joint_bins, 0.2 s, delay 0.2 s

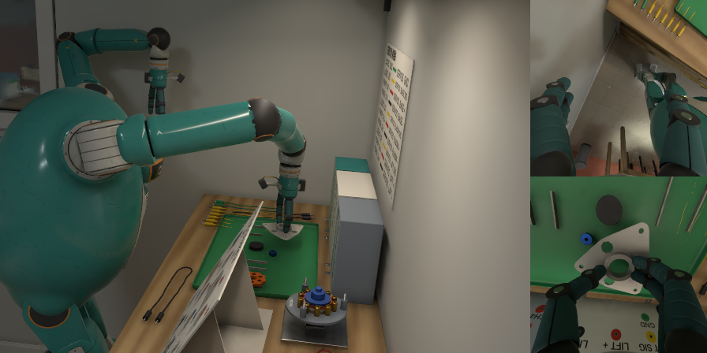R joints 112 34 -108 74 -66 64 159, 536 -47 77, 0 2 -100, 24 97 2, 35, tips 0 -26 145, 12 26 146, -12 25 146. L joints 86 123 -50 132 -55 96 -53, 253 376 298, 0 0 -100, 0 -100 0, 126, tips 0 75 145, 12 -74 147, -12 -74 147. Torso joints 469. Base. Camera -59 -1386 691, 35 88 -31, 94 -34 7

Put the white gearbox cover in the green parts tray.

123 123 127 121 126 125 125 40 128 126 129 128 130 128 128 129 129 128 128 128 128 128 128 128 255 128 128 128 128 128 128 128 128 128 128 128 128 128
